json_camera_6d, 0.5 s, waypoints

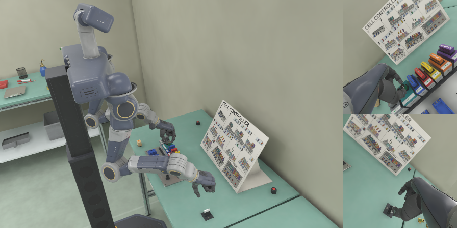R 137 326 1187, 9 87 49, 91 -28 32, 21, tips 15 21 124, 15 72 125, 6 43 74, -10 40 66, -21 39 59. L -11 149 1560, 11 86 49, -97 21 -15, 6, tips 16 -32 124, 17 -61 125, 7 -45 62, -10 -43 56, -22 -42 51. Base. Camera 986, -9 -87 -49
{"right": {"position": [0.137, 0.326, 1.187], "rotation": [-0.410, -0.418, 0.811, 0.908, -0.276, 0.316], "gripper": 0.021, "thumb": [0.015, 0.021, 0.124], "index": [0.015, 0.072, 0.125], "middle": [0.006, 0.043, 0.074], "ring": [-0.010, 0.040, 0.066], "little": [-0.021, 0.039, 0.059]}, "left": {"position": [-0.011, 0.149, 1.560], "rotation": [0.234, 0.458, -0.858, -0.966, 0.213, -0.149], "gripper": 0.006, "thumb": [0.016, -0.032, 0.124], "index": [0.017, -0.061, 0.125], "middle": [0.007, -0.045, 0.062], "ring": [-0.010, -0.043, 0.056], "little": [-0.022, -0.042, 0.051]}, "base": [0.000, 0.000, 0.000]}

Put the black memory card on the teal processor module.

{"right": {"position": [0.144, 0.367, 1.178], "rotation": [-0.381, -0.423, 0.822, 0.920, -0.265, 0.289], "gripper": 0.026, "thumb": [0.015, 0.019, 0.125], "index": [0.015, 0.076, 0.125], "middle": [0.006, 0.043, 0.073], "ring": [-0.010, 0.040, 0.066], "little": [-0.021, 0.039, 0.060]}, "left": {"position": [-0.047, 0.070, 1.599], "rotation": [0.234, 0.453, -0.860, -0.965, 0.214, -0.150], "gripper": 0.016, "thumb": [0.016, -0.025, 0.125], "index": [0.016, -0.068, 0.125], "middle": [0.007, -0.044, 0.073], "ring": [-0.010, -0.041, 0.064], "little": [-0.021, -0.039, 0.055]}, "base": [0.001, 0.000, 0.000]}
